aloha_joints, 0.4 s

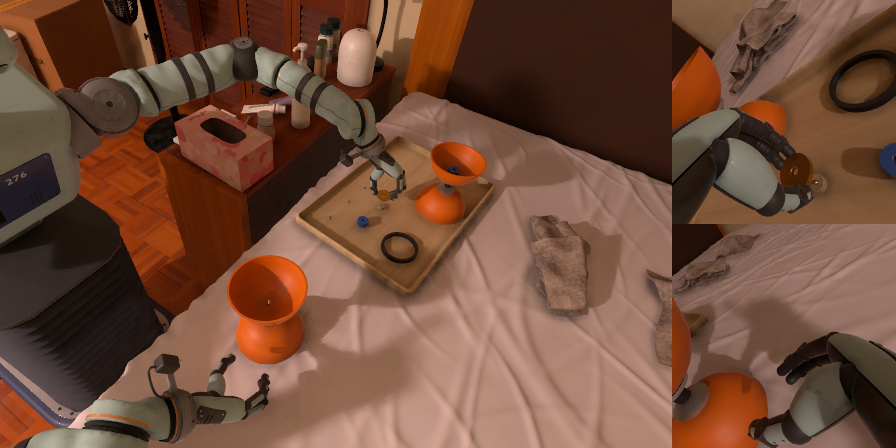R joints 79 42 -52 88 -113 48 -117, 633 41 53, -28 85 -46, 94 13 -33, 48, tips 13 9 105, 17 70 105, 3 70 105. L joints 63 95 -49 80 95 -56 47, 626 554 51, 0 0 -100, -94 -34 0, 27, tips 13 -19 104, 18 -59 105, 3 -58 105. Torso joints 79. Base. Camera 837 -127 687, -29 61 -74, 85 52 9
[1.105, 1.664, -0.857, 1.405, 1.651, -0.979, 0.819, 0.34, 0.013, -0.019, 0.104, 0.018, -0.059, 0.105, 0.003, -0.058, 0.105, 1.382, 0.740, -0.906, 1.539, -1.969, 0.842, -2.050, 0.60, 0.013, 0.009, 0.105, 0.017, 0.070, 0.105, 0.003, 0.070, 0.105, 0.079, 0.000, 0.000, 0.000]

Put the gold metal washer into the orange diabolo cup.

[1.111, 1.667, -0.853, 1.403, 1.661, -0.990, 0.815, 0.16, 0.013, -0.026, 0.103, 0.018, -0.054, 0.104, 0.003, -0.055, 0.105, 1.383, 0.740, -0.906, 1.539, -1.969, 0.842, -2.049, 0.60, 0.013, 0.010, 0.105, 0.017, 0.069, 0.105, 0.003, 0.071, 0.105, 0.079, 0.000, 0.000, 0.000]
